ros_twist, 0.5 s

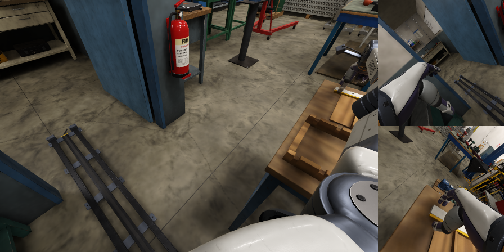R 370 -937 33, 2 -5 -100, 33 -94 5, 52, tips 15 14 125, 24 80 125, 6 81 125, -10 40 66, -22 39 60. L 441 395 264, 42 0 -91, -91 0 -42, 96, tips 15 12 123, 21 -106 124, 4 -106 125, -13 -107 122, -28 -104 102. Base. Camera 121 -36 436, 61 -31 -72, -45 -89 0

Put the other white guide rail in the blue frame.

right_twist: {linear: {x: 0.002, y: -0.002, z: -0.034}, angular: {x: 0.00, y: 0.00, z: 0.00}}
right_gripper: {position: 0.057}
right_thumb: {thumb_x: 0.000, thumb_y: -0.002, thumb_z: 0.000}
right_index: {index_x: 0.000, index_y: 0.004, index_z: 0.000}
right_middle: {middle_x: 0.000, middle_y: 0.002, middle_z: 0.000}
right_ring: {ring_x: 0.000, ring_y: 0.000, ring_z: 0.000}
right_little: {little_x: 0.000, little_y: 0.000, little_z: 0.000}
left_twist: {linear: {x: 0.000, y: 0.000, z: 0.000}, angular: {x: 0.00, y: 0.00, z: 0.00}}
left_gripper: {position: 0.096}
left_thumb: {thumb_x: 0.000, thumb_y: 0.000, thumb_z: 0.000}
left_index: {index_x: 0.000, index_y: 0.000, index_z: 0.000}
left_middle: {middle_x: 0.000, middle_y: 0.000, middle_z: 0.000}
left_ring: {ring_x: 0.000, ring_y: 0.000, ring_z: 0.000}
left_little: {little_x: 0.000, little_y: 0.000, little_z: 0.000}
cmd_vel: {linear: {x: 0.000, y: 0.000}, angular: {z: 0.000}}
